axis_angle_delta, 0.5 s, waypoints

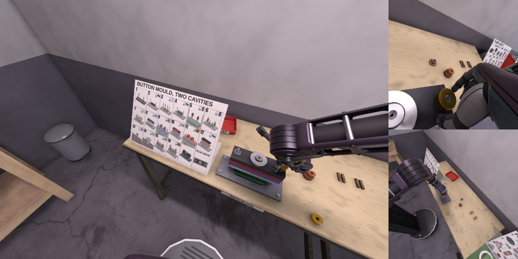R 455 -130 148, 0 0 -100, 65 -76 0, 27, tips 13 12 104, 12 67 105, 6 36 62, -8 34 53, -18 33 48. Base. Camera 124 33 563, 63 30 -72, 43 -90 0

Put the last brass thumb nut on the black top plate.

position: 0.3 0.4 1.4; rotation: 0.39 -0.92 0.03 0.5; gripper: 2.8; thumb: 0.0 -0.1 0.0; index: 0.1 0.0 0.0; middle: 0.0 0.0 -0.1; ring: 0.0 -0.1 0.2; little: 0.1 -0.1 0.2
base: 0.0 0.0 0.0
